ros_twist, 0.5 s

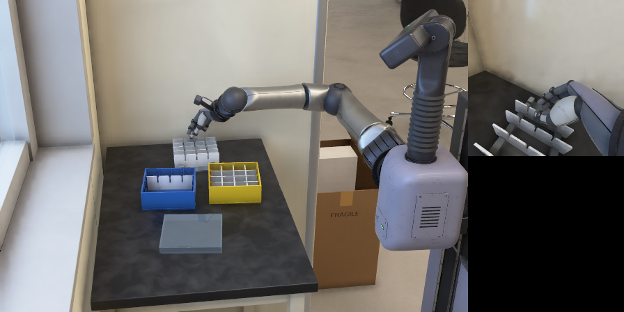R 546 -482 61, 57 3 -82, 5 -100 0, 9, tips 13 29 104, 20 50 105, 5 51 105, -8 34 55. Base. Camera 559 1257 845, -7 -89 -44, -100 8 0

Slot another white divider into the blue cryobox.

twist: {linear: {x: 0.013, y: 0.000, z: -0.030}, angular: {x: 0.00, y: 0.00, z: 0.00}}
gripper: {position: 0.009}
thumb: {thumb_x: 0.000, thumb_y: 0.000, thumb_z: 0.000}
index: {index_x: 0.000, index_y: 0.000, index_z: 0.000}
middle: {middle_x: 0.000, middle_y: 0.000, middle_z: 0.000}
ring: {ring_x: 0.000, ring_y: 0.000, ring_z: 0.000}
cmd_vel: {linear: {x: 0.000, y: 0.000}, angular: {z: 0.000}}
